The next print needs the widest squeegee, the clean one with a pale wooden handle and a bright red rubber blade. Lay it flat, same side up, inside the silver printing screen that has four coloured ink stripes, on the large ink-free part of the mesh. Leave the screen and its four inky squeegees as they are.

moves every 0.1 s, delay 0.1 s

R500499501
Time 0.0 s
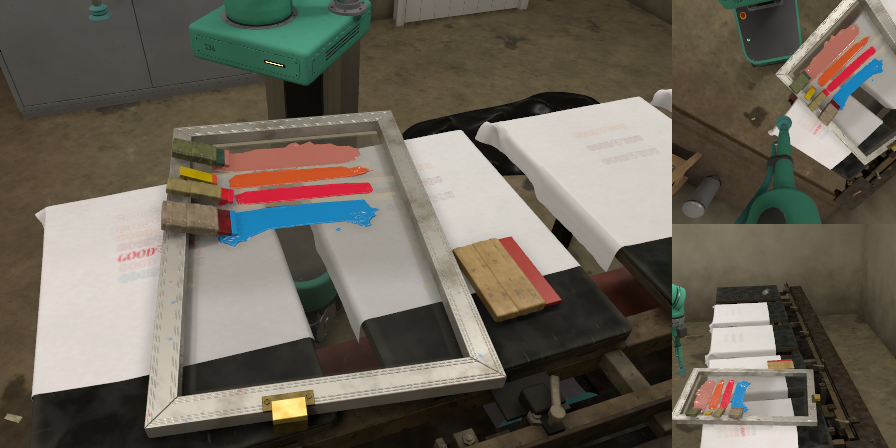C542 R411585458500600500590500455040e446487545

R501499500
R504499499
R508500498500499500500
R512501496500498500500
R518501494499497500500
R523502492499497500500
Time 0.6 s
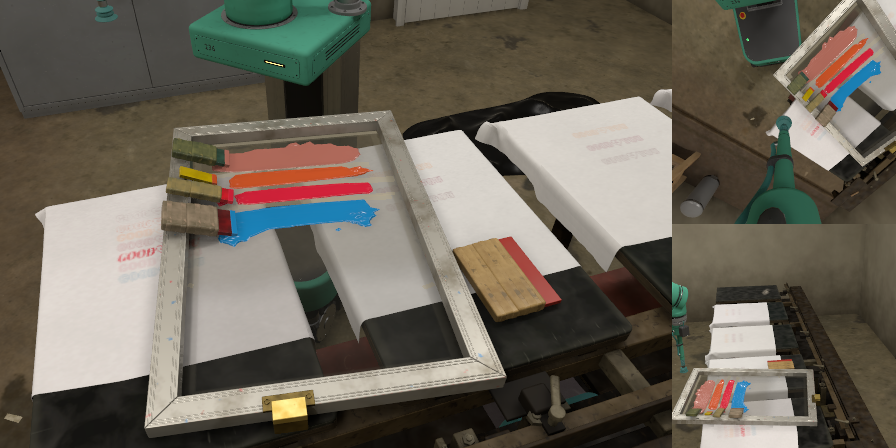C542 R414585457500600500590500457040e447487545

R529503490499496500500
R534504487499495499500
R539505486499495499500
R542506484499494499500
R543507482499494499500
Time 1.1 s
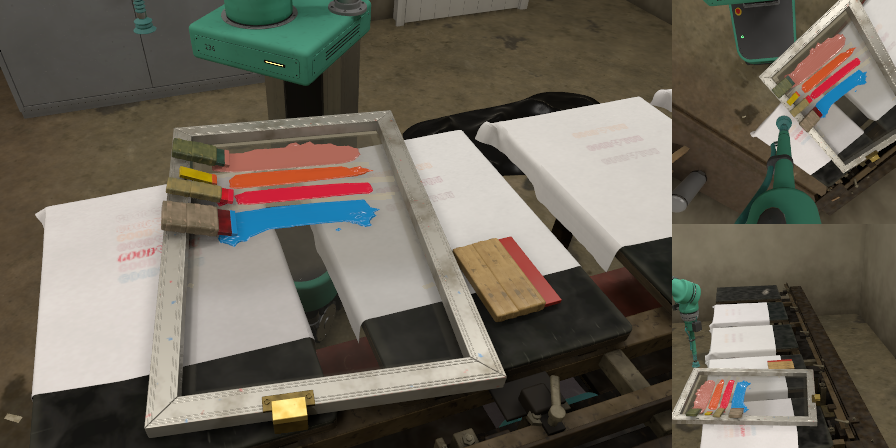C542 R431588451500600499593500464040e450487543

R542508483499494499500
R543508484499494499500
R543507484498494499500
R543507485498494499500
R543507485499494499500
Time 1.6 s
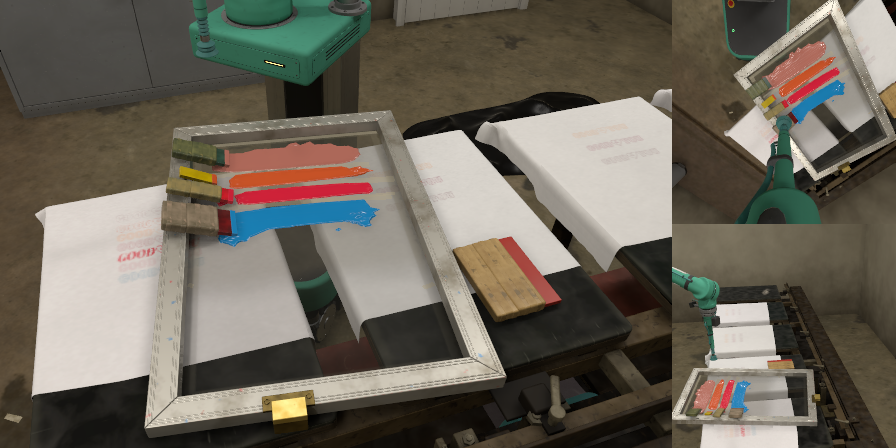C542 R455592441500600498597499475040e455489536

R542506484499494499500
R542508484499494499500
R542508484498494498500
R542508484498494498500
R542508484498494499500
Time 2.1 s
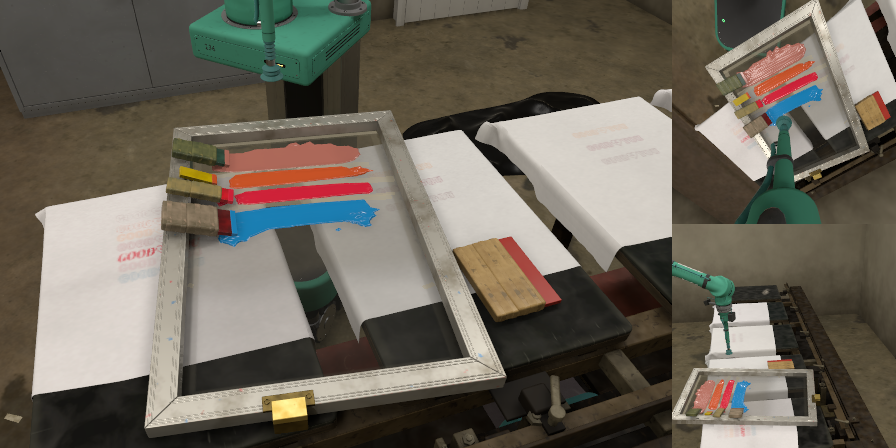C542 R479597433501600496599499486040e462493527

R542510484499493499500
R541510485499493499500
R541510485498494499500
R541511485498494499500
R541513484499494499500
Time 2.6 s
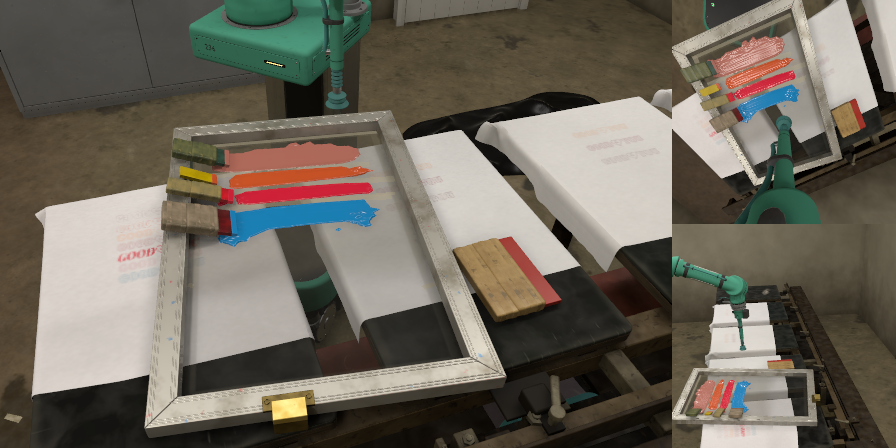C542 R502603424502600495600498498040e472500516

R541515482499494499500
R541515482498494499500
R541515483498494499500
R540515484498494498500
R539517484498494498500
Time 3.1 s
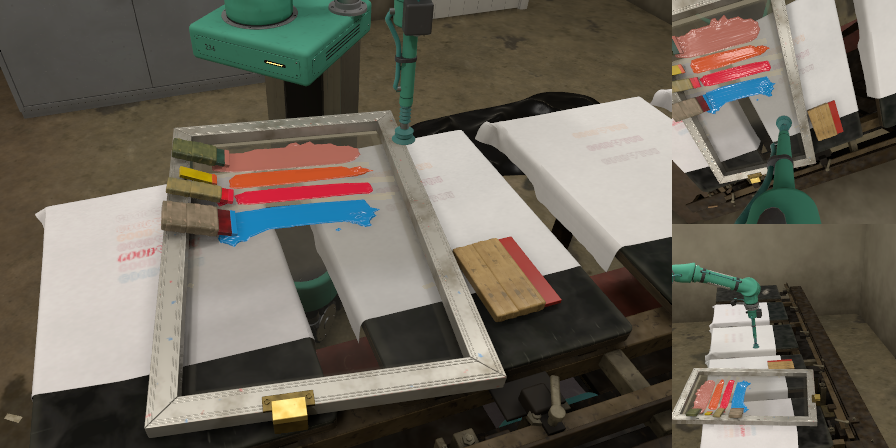C542 R526611414502600494599498510040e484513504

R539518484498494499500
R539520484498494499500
R537524485498494499500
R533526487498494499500
R528526487499494499500
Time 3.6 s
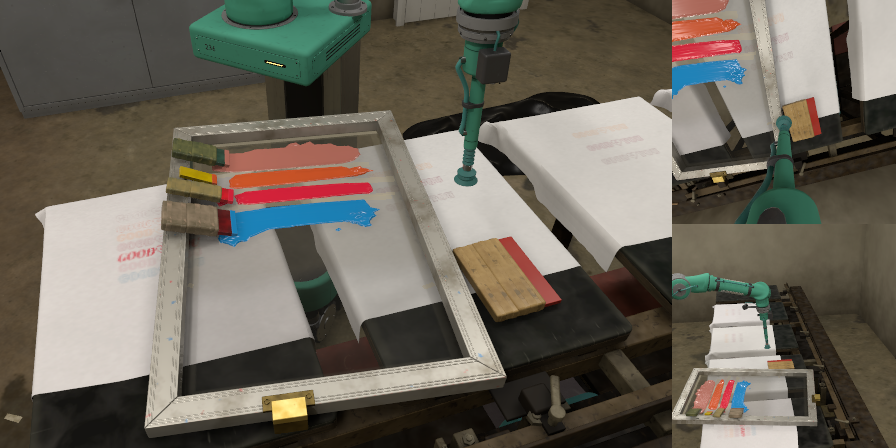C542 R547623406504600493598498521040e497531494

R522525489499495499500
R517524492498496499500
R513519493498497499500
R509516494499497499500
R505512495
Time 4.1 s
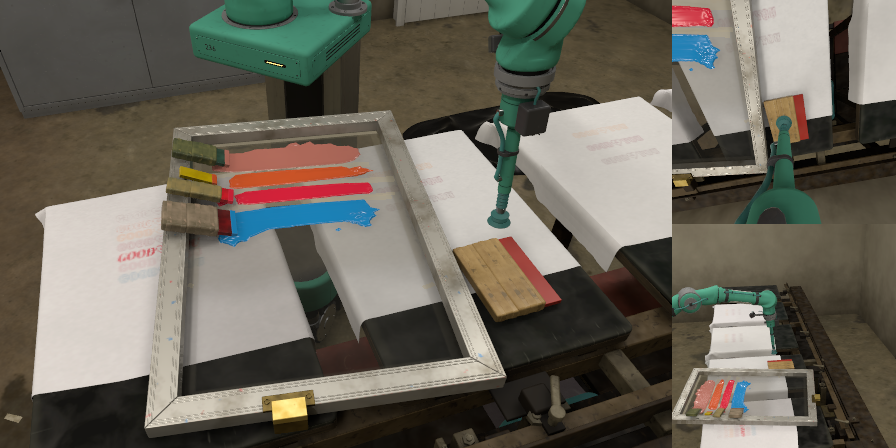C542 R559637400505600492595498530040e505549488

R502507497499499499500
hold
hold
R500499501
hold
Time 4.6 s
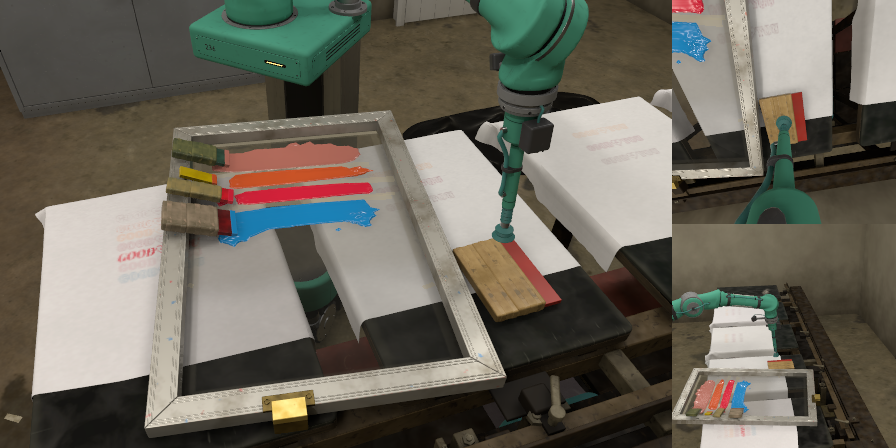C542 R561641399506599491595497532040e505553487

hold
hold
R499498501
R498497501
hold
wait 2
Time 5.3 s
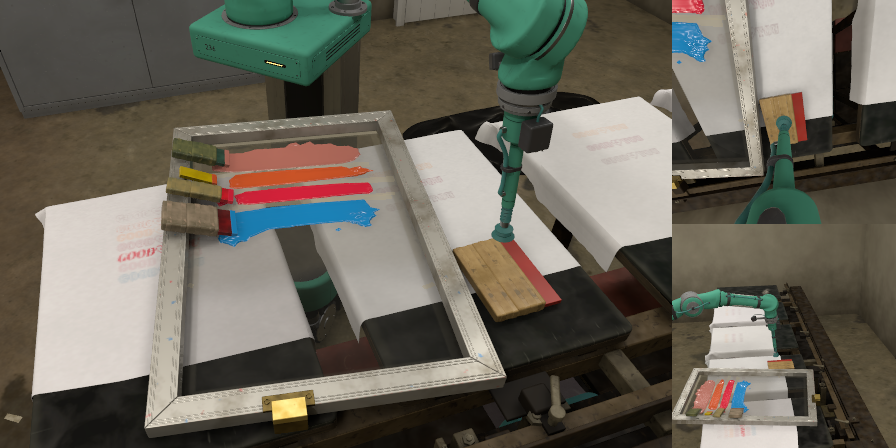C542 R561641399506599491595497532040e505552487

R500501501
R500504501
R501509501
R501512501
R501514501
R501514500
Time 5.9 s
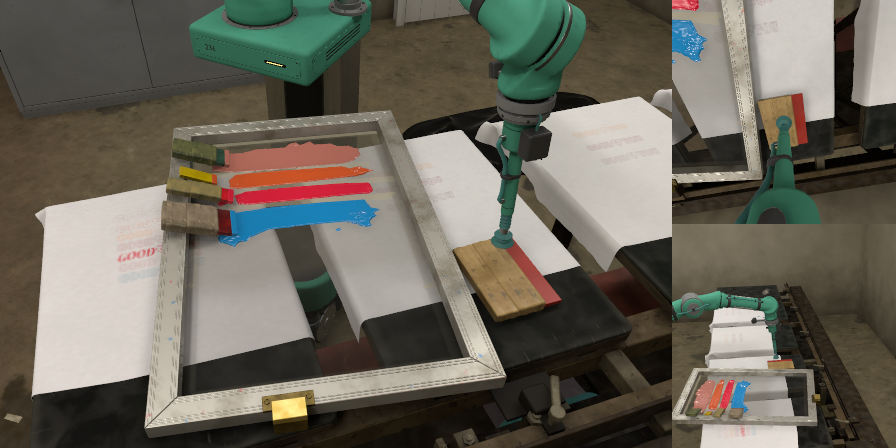C542 R561645399506599491595497532040e506554486

R501513500
R501511500
R500508501
R500507501500500500460
R500504500
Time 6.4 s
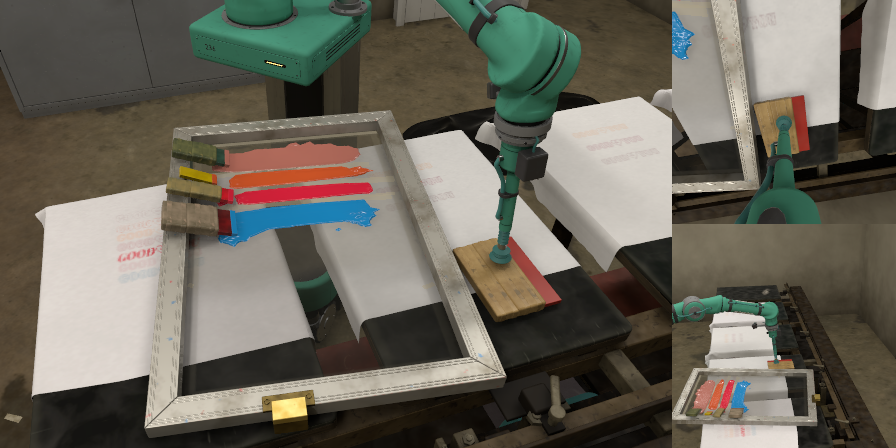C542 R562652399506599491595497532040e507559485

R500504501
R499503501
R499504501
hold
hold
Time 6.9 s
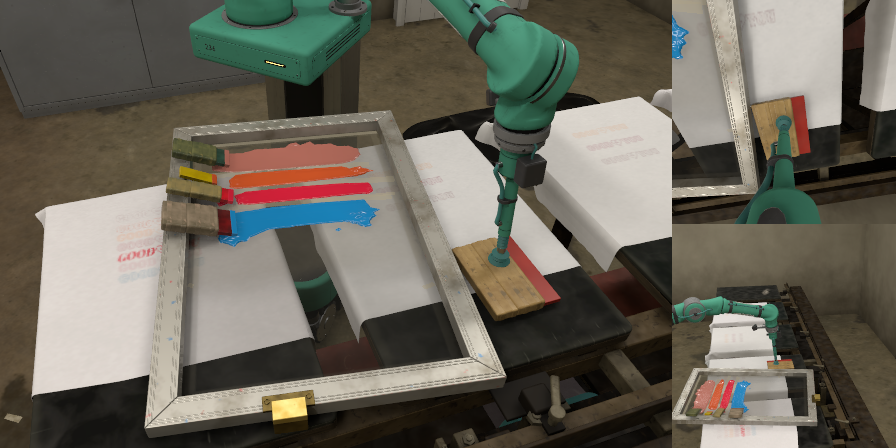C542 R562654399506599491595497532000e507560485

hold
R499500500
R500497501
R500494501
R500490501
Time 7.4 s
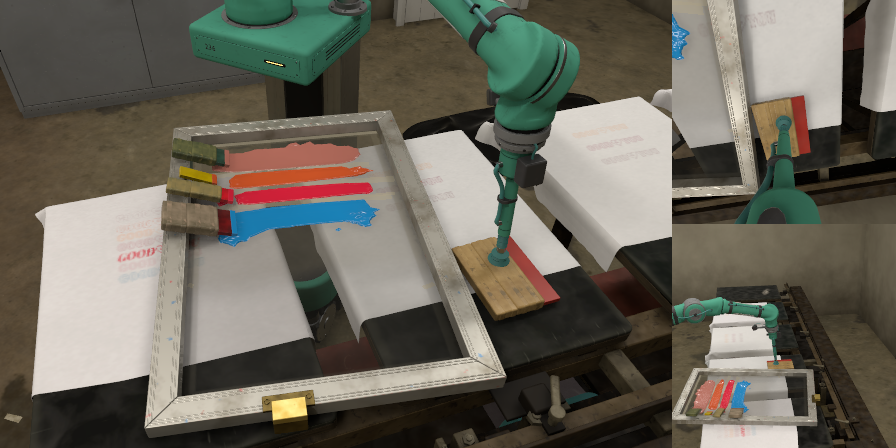C542 R562654399505599492595498532000e507561485

R500486501
R501483501
R500480500
R500479500
R500478501
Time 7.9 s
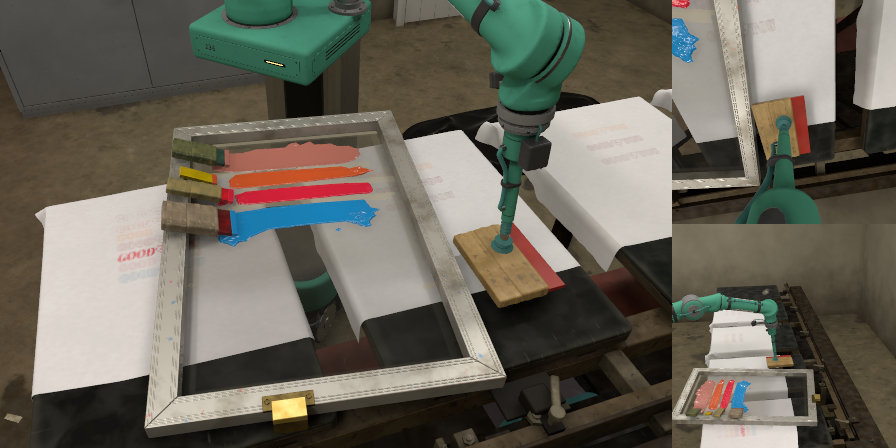C542 R562647400506599491595497532000e507556486

R500479501
R500482501
R500487500
R500490500
R499493500
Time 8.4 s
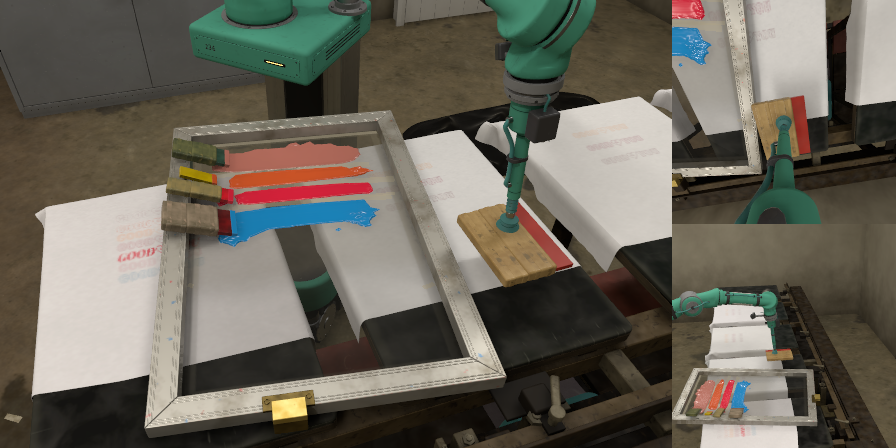C542 R562637400506599491595497532000e506552487

hold
R500498499
hold
hold
hold
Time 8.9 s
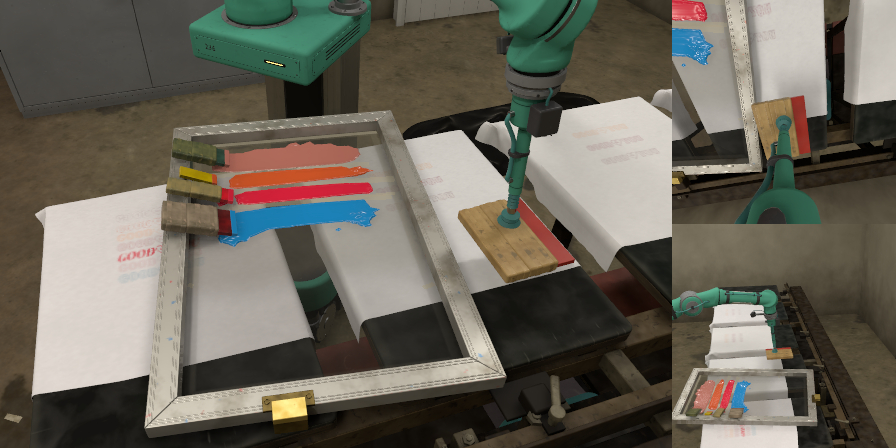C542 R562636400506599492595497532000e506552487

hold
hold
R500500498
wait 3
R498498500
R495499499
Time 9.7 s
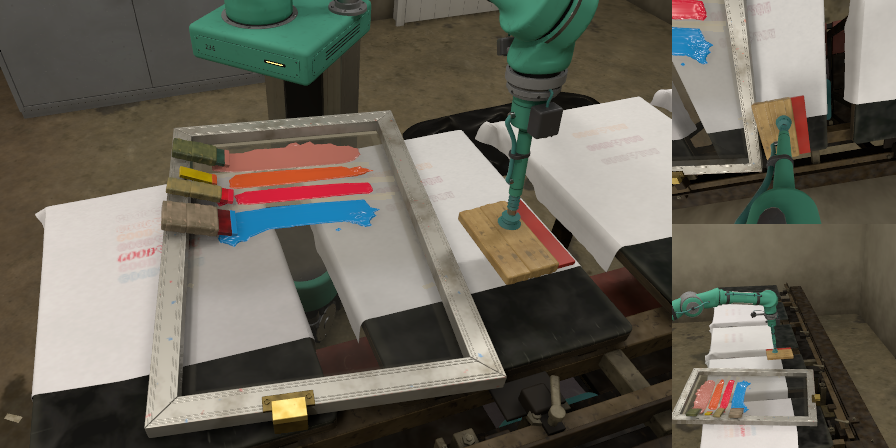C542 R562636400506599492595497532000e506552487

R491498498
R487498497499501500500
R483497496
R480498496500502500500
R476497495
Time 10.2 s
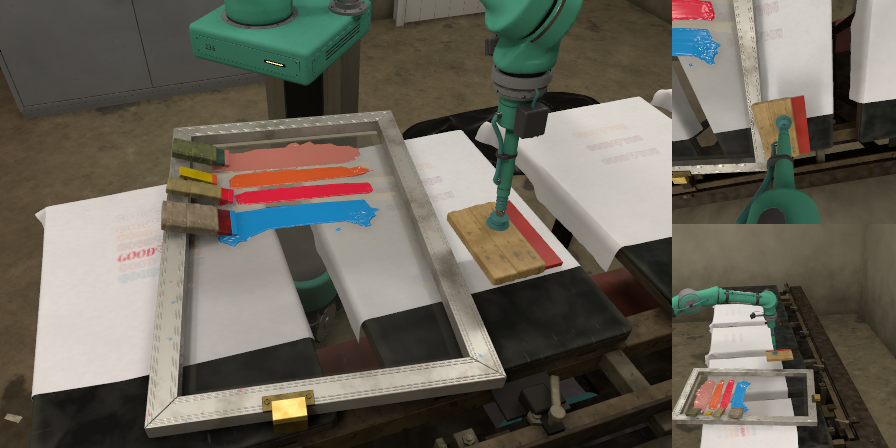C542 R557636399506599491595498531000e503548487

R474498495500502500500
R472498495
R472498495500502501500
R472498495500502501500
R473498495499502501500
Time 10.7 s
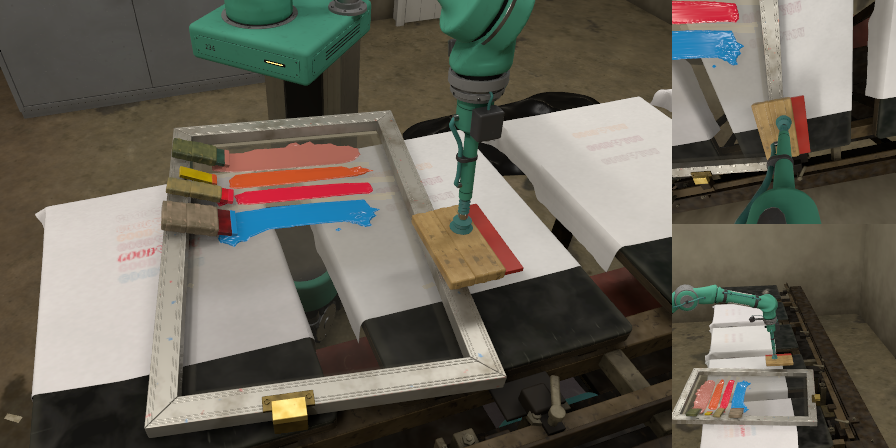C542 R543635396505599491596498527000e496541487

R472498495499502500500
R472499496500502500500
R473499495500502500500
R474498494500502501500
R473500495500502501500
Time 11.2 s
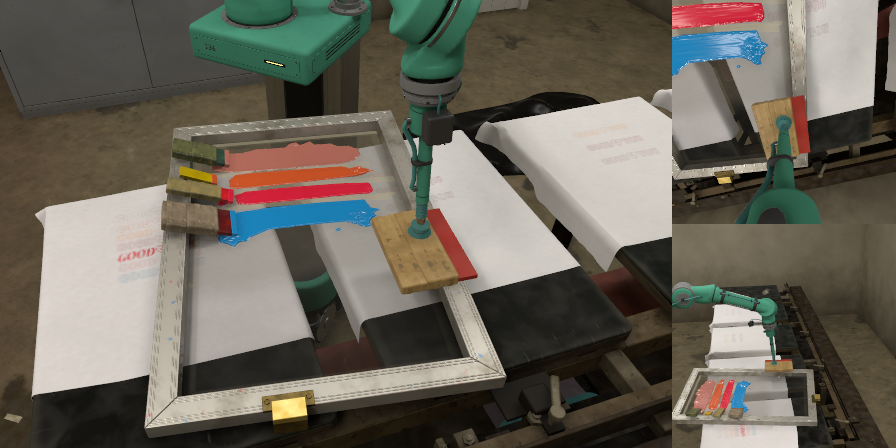C542 R527635393504599491597498523000e487536487

R472501495500502500500
R472501494499502500500
R473501494499502500500
R474503494500502501500
R474504495500502501500
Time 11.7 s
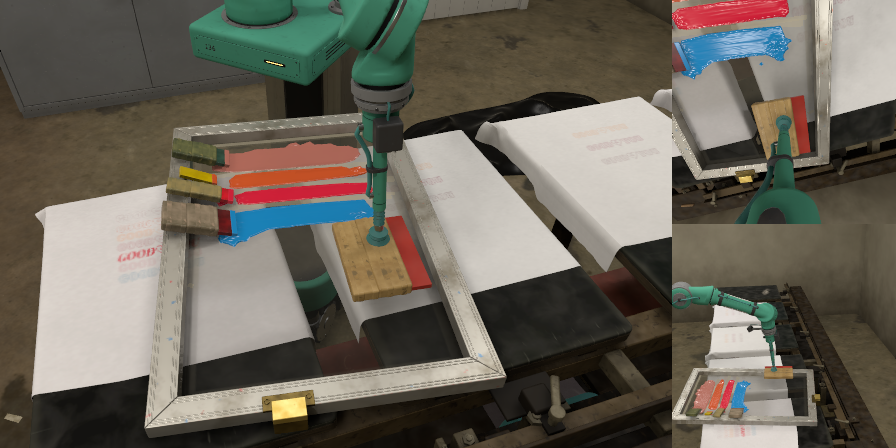C542 R512636390504599490598498520000e480534485

R473506495499502500500
R473507495499502500500
R475511495
R479514495500501500500
R484516496
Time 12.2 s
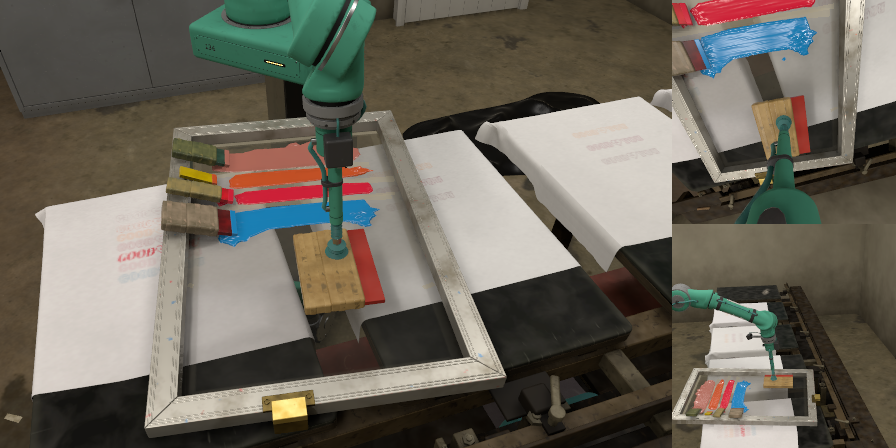C542 R498641388503600491599499517000e474535483

R488516497
R493516499
R497513499
R499511500
R499508500
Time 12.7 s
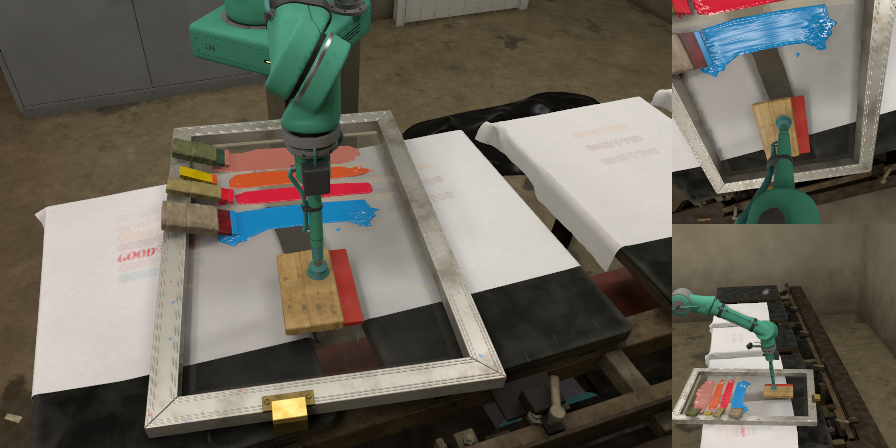C542 R494649387503600491599499516000e473538481

R499506500
R499504500
R499504500
R499503500
R499502500
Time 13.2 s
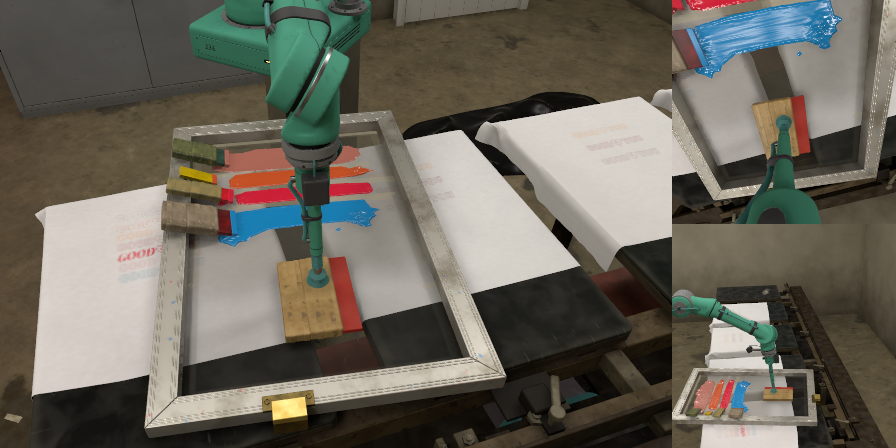C542 R494653387503600490599499516000e473540481

R500502500
hold
R500502500
hold
hold
R500503500500500500530
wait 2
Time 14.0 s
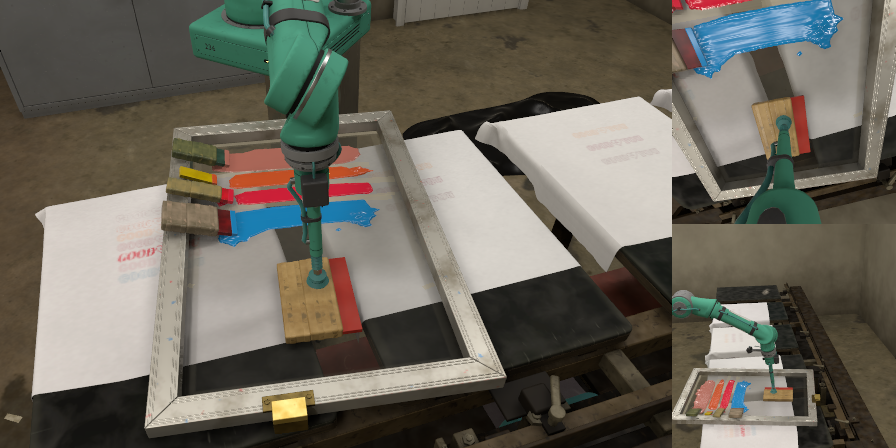C542 R494653387503600491599498516000e473540481

hold
hold
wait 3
R499499501
R499498501
R499497501
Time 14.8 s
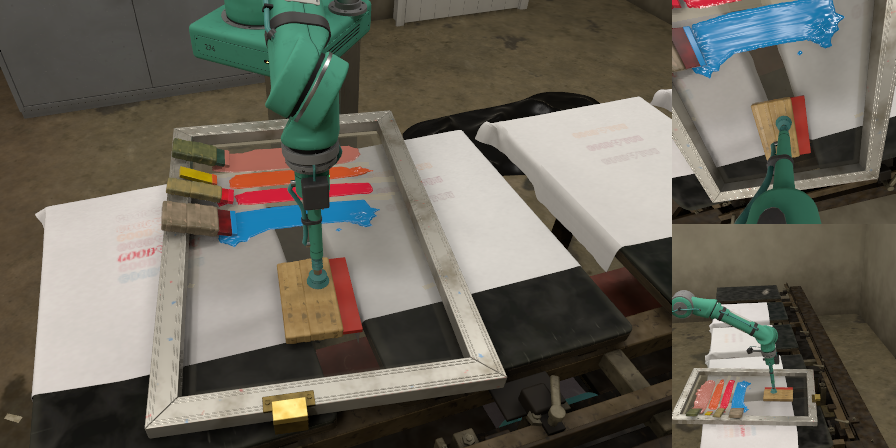C542 R494654386503600490599499516040e473540481

R499496502
R499495502
R499492502
R500487502
R500481502
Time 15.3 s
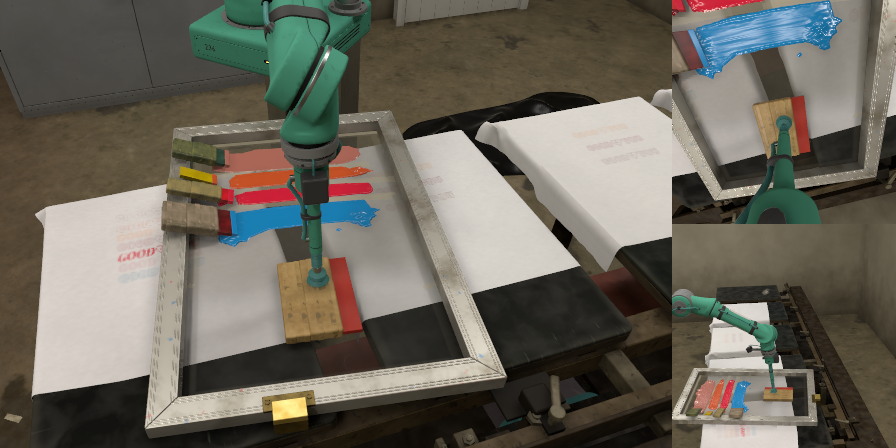C542 R493652387503600491599499516040e473539481

R499475503
R499469504
R499463504
R499461505
R499460504
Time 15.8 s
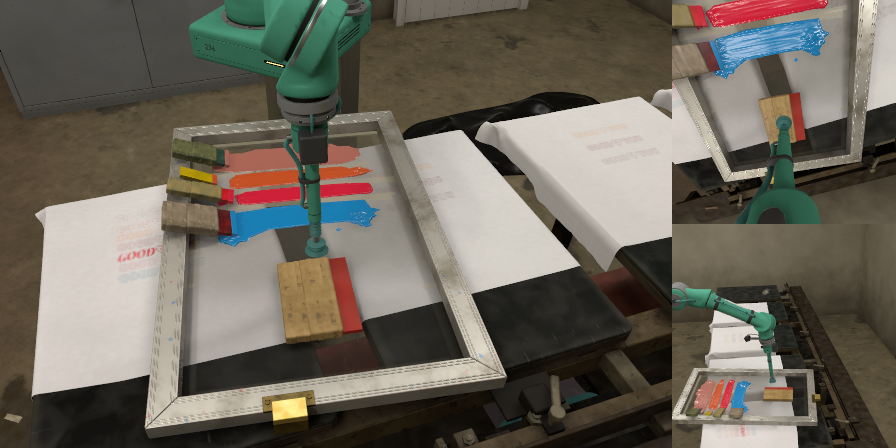C542 R493634389503599490599499516040e472529487

R499459503
R499461502
R499466503
R499472504
R499478504
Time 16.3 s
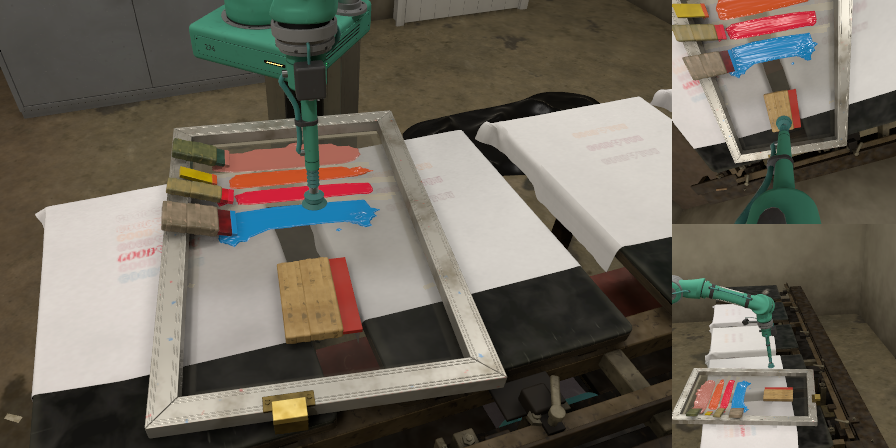C542 R493616390503599490599499516040e471523490

R498484503
R498489502
R499493502
hold
hold
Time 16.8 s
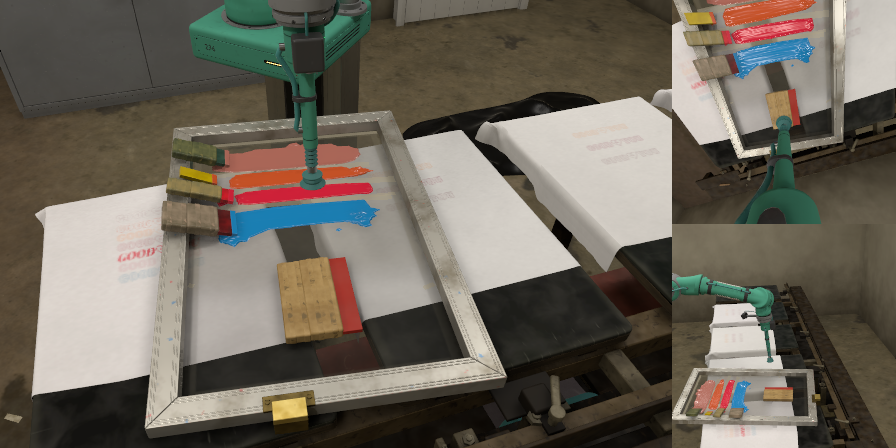C542 R493610390503599490599499516040e471521491

hold
R499498501
hold
R499497503
R499497503
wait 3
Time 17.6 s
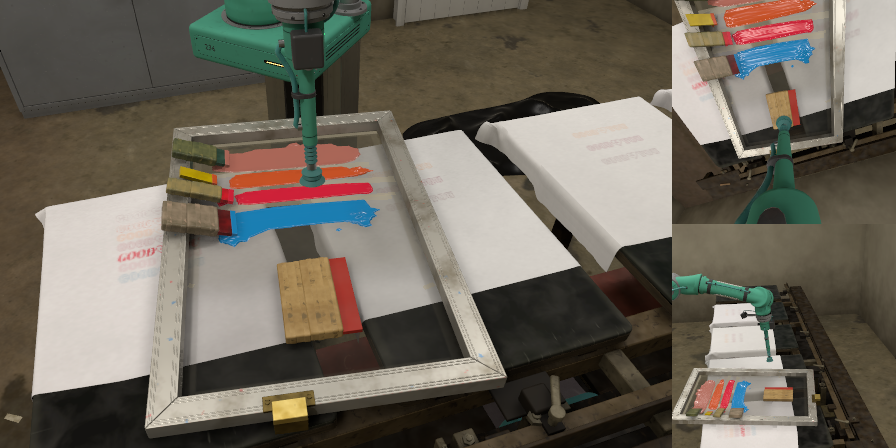C542 R492610391503599490599499516040e471521492

hold
hold
hold
hold
hold
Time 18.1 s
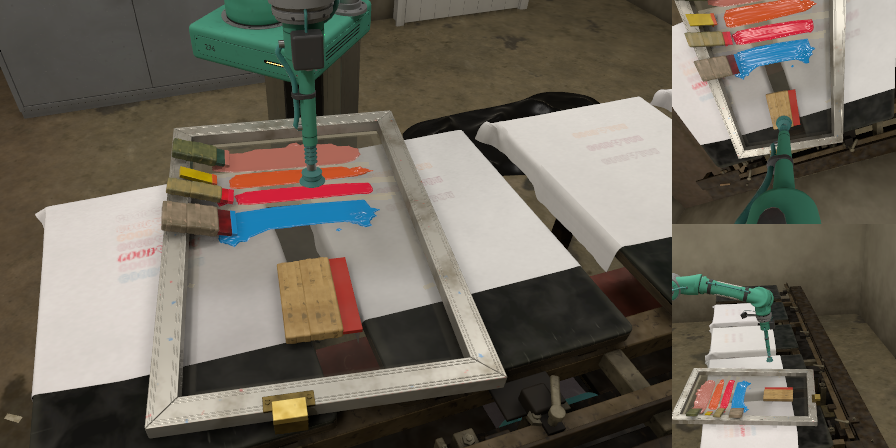C542 R492610391503600490599499516040e471521492

hold
hold
hold
hold
hold
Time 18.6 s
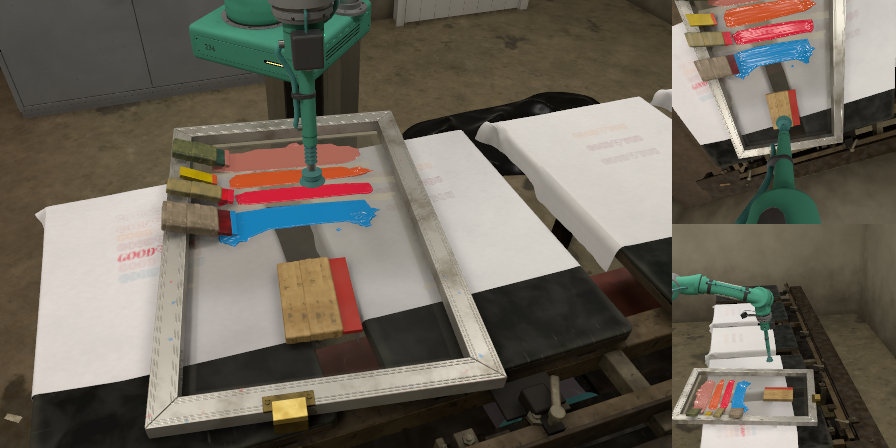C542 R492610391503600490599499516040e471521492

done
